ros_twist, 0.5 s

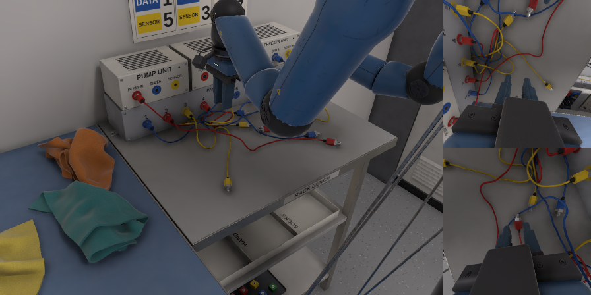R 522 -68 64, 9 44 -89, 98 -21 0, 28. L 538 102 147, 0 4 -100, -100 2 0, 26. Base. Camera -162 613 629, 65 -48 -59, -58 -82 2

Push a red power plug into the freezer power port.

right_twist: {linear: {x: 0.005, y: 0.015, z: -0.036}, angular: {x: 0.00, y: 0.00, z: -0.08}}
right_gripper: {position: 0.028}
left_twist: {linear: {x: 0.000, y: 0.000, z: 0.000}, angular: {x: 0.00, y: 0.00, z: 0.00}}
left_gripper: {position: 0.026}
cmd_vel: {linear: {x: 0.000, y: 0.000}, angular: {z: 0.000}}
